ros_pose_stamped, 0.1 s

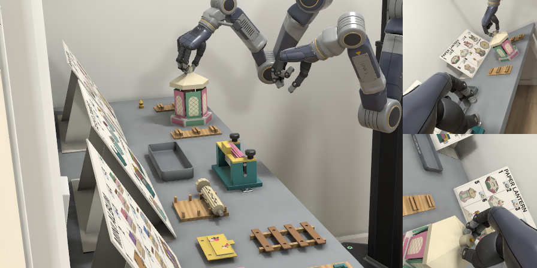R 479 -346 178, 14 -24 -96, 96 28 7, 15, tips 15 33 124, 24 65 125, 6 61 125, -10 42 56, -22 42 51. L 441 131 210, 17 -29 -94, -47 81 -34, 16, tips 15 -31 125, 23 -63 126, 7 -62 125, -10 -40 66, -21 -39 59. Base. Camera 1459 1535 630, -45 -84 -30, -87 48 -4
right_pose: {position: {x: 0.4790, y: -0.3462, z: 0.1776}, orientation: {x: 0.597, y: 0.790, z: -0.054, w: 0.129}}
right_gripper: {position: 0.0152}
right_thumb: {thumb_x: 0.0149, thumb_y: 0.0327, thumb_z: 0.1240}
right_index: {index_x: 0.0240, index_y: 0.0652, index_z: 0.1249}
right_middle: {middle_x: 0.0058, middle_y: 0.0606, middle_z: 0.1251}
right_ring: {ring_x: -0.0100, ring_y: 0.0422, ring_z: 0.0559}
right_little: {little_x: -0.0219, little_y: 0.0423, little_z: 0.0507}
left_pose: {position: {x: 0.4414, y: 0.1306, z: 0.2100}, orientation: {x: -0.256, y: 0.951, z: -0.167, w: 0.044}}
left_gripper: {position: 0.0163}
left_thumb: {thumb_x: 0.0149, thumb_y: -0.0312, thumb_z: 0.1247}
left_index: {index_x: 0.0234, index_y: -0.0628, index_z: 0.1259}
left_middle: {middle_x: 0.0068, middle_y: -0.0623, middle_z: 0.1247}
left_ring: {ring_x: -0.0097, ring_y: -0.0402, ring_z: 0.0656}
left_little: {little_x: -0.0214, little_y: -0.0386, little_z: 0.0591}
base: {forward: 0.0000, left: 0.0000, turn_left: 0.000}

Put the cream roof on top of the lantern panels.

right_pose: {position: {x: 0.4792, y: -0.3454, z: 0.1758}, orientation: {x: 0.601, y: 0.788, z: -0.050, w: 0.126}}
right_gripper: {position: 0.0007}
right_thumb: {thumb_x: 0.0158, thumb_y: 0.0508, thumb_z: 0.1180}
right_index: {index_x: 0.0226, index_y: 0.0569, index_z: 0.1228}
right_middle: {middle_x: 0.0055, middle_y: 0.0503, middle_z: 0.1205}
right_ring: {ring_x: -0.0101, ring_y: 0.0424, ring_z: 0.0558}
right_little: {little_x: -0.0215, little_y: 0.0423, little_z: 0.0506}
left_pose: {position: {x: 0.4411, y: 0.1305, z: 0.2101}, orientation: {x: -0.256, y: 0.951, z: -0.167, w: 0.044}}
left_gripper: {position: 0.0164}
left_thumb: {thumb_x: 0.0148, thumb_y: -0.0311, thumb_z: 0.1247}
left_index: {index_x: 0.0239, index_y: -0.0632, index_z: 0.1257}
left_middle: {middle_x: 0.0068, middle_y: -0.0627, middle_z: 0.1247}
left_ring: {ring_x: -0.0098, ring_y: -0.0402, ring_z: 0.0657}
left_little: {little_x: -0.0212, little_y: -0.0387, little_z: 0.0592}
base: {forward: 0.0000, left: -0.0002, turn_left: 0.000}
